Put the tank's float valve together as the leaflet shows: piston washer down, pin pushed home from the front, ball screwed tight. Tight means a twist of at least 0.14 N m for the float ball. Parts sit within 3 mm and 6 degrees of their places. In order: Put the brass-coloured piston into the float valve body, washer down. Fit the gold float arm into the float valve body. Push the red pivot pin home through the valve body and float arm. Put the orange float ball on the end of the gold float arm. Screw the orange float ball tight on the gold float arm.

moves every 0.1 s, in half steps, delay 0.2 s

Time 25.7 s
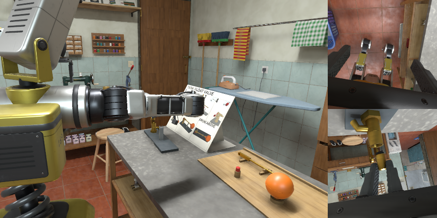C515 R487591548434552554437500422015e527549447 L387534482500600500598500522110e330500442

R503512501
R500512500
R500512500
R500510500
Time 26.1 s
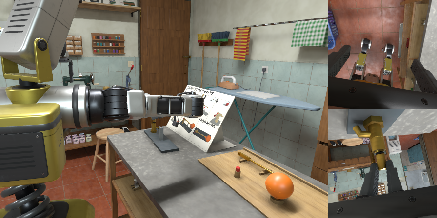C515 R488593548434552553437500422015e527550448 L387534482500600500598500522110e330500442

R501514497499500498500
R500500500500500500500
hold
R502494499
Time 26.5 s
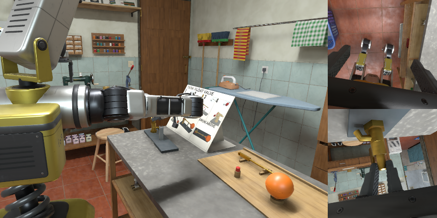C515 R487595548434552554437500422015e527551448 L387534482500600500598500522110e330500442

hold
hold
hold
R499498498499500498500
R499494498
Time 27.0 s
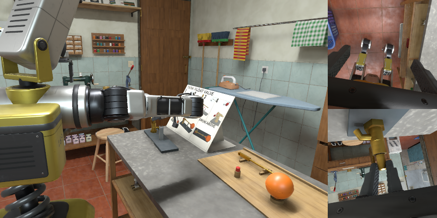C515 R488595548434552554437500422015e527550448 L387534482500600500598500522110e330500442

R500492500
R499498503
R499506503
R498510501
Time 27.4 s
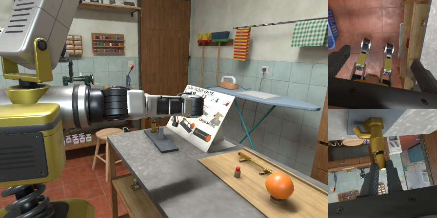C515 R488594548434552554437500422015e527550448 L387534482500600500598500522110e330500442

R500510500
R497510499
R497512499
R499512498
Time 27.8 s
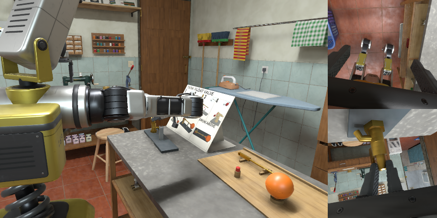C515 R487596548434552554437500422015e526551448 L387534482500600500598500522110e330500442

R499512498
hold
hold
hold
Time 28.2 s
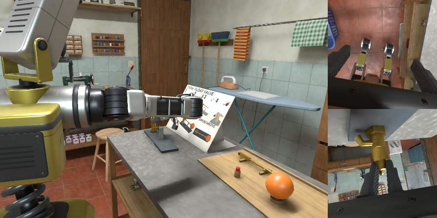C515 R487598548434552554437501423015e526551448 L387534482500600500598500522110e330500442

R499500498500500500514
R499500498500500500511
hold
hold
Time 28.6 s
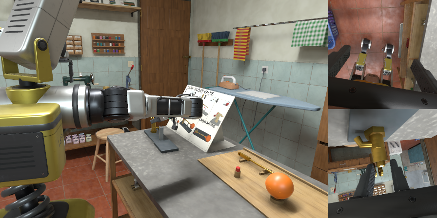C515 R487598548434552554437501423027e526551448 L387534482500600500598500522110e330500442

R501490502
R501464502
R501444493502496495500
R500440466507488483500
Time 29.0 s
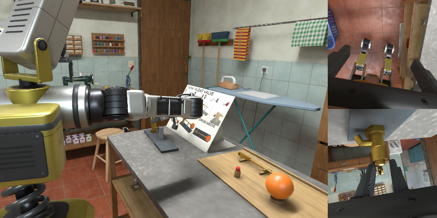C515 R487595548434552554437500423026e527550448 L387534482500600500598500522110e330500442

R502448436514480470500
R509460405518472461500
R518470384519468458500
R529478379519464458500
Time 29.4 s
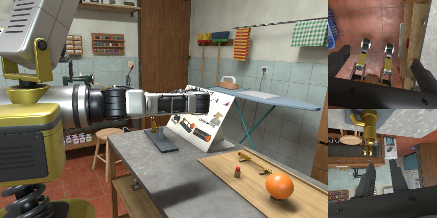C515 R488584536438560551449519416026e533543437 L387534482500600500598500522110e330500442

R538486380518460457500
R545490384518458457500
R550490390516456458500e506476404
R556494400514454459500
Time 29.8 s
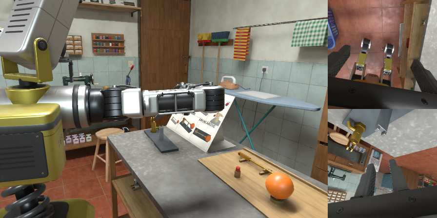C515 R496580510446572544483542411026e538535415 L387534482500600500598500522110e330500442

R561498411512452459500
R568504419513450459500
R571508424511448460500
R576510430507448462500
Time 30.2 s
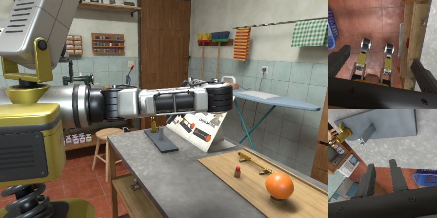C515 R507579493455581537522550416026e538532402 L387534482500600500598500522110e330500442

R581508439506448465500e493502465
R586510443505446466500
R592514447505446466500
R599516452501444468500
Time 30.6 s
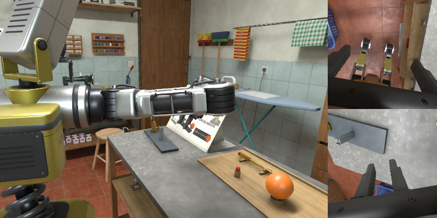C515 R526581477467591526568542440026e536531391 L387534482500600500598500522110e330500442

R607518459500444470500
R612522468498444471500e506506520
R618526474497442472500e508510528
R623530480496444475500e511512542
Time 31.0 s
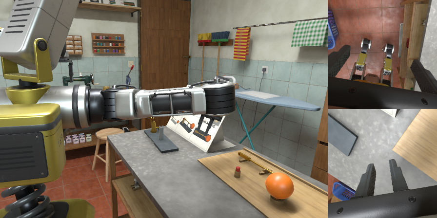C515 R548585469480597516593524474026e536531391 L387534482500600500598500522110e330500442

R628534485494446476500
R627538492493448479500
R617542499492450481500
R598550509491452482500
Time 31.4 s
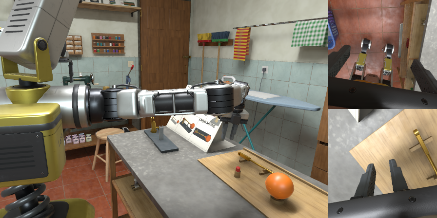C515 R575592465491599507599508512026e538533403 L387534482500600500598500522110e330500442

R572548512492458484500
R537528510496476488500
R514508504499492494500
hold
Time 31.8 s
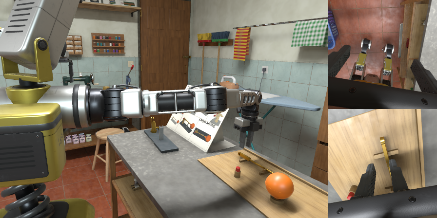C515 R590600466499600500592501539026e538536416 L387534482500600500598500522110e330500442

R499500503500500500500
hold
hold
R503522501
